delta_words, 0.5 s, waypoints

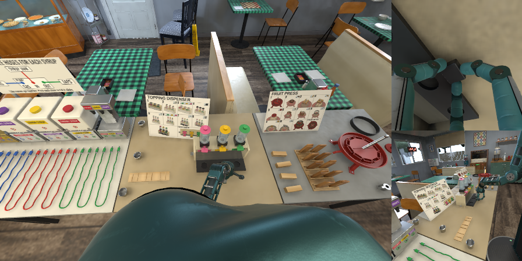R 162 904 305, 0 100 10, -84 5 -54, 29, tips 0 -27 152, 13 8 148, -23 13 152. Base. Head -25 55. Camera 923, 0 82 57, 100 0 0

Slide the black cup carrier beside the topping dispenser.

R right 1 away 6 tipaway 0 close 15t499518492i495503499m517480489 B500500500
